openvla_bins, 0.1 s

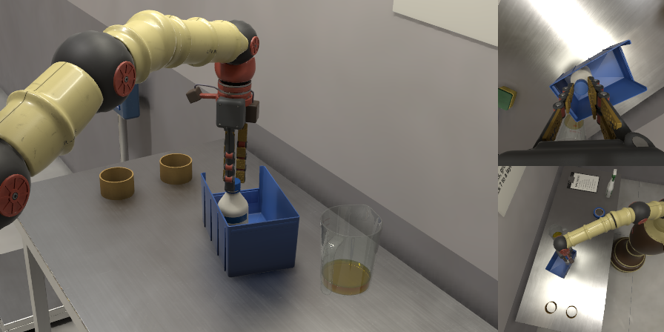R -34 22 1424, -4 90 44, 19 -42 89, 30. Camera 845, 2 -89 -45

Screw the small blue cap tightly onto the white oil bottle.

127 130 128 127 142 135 35
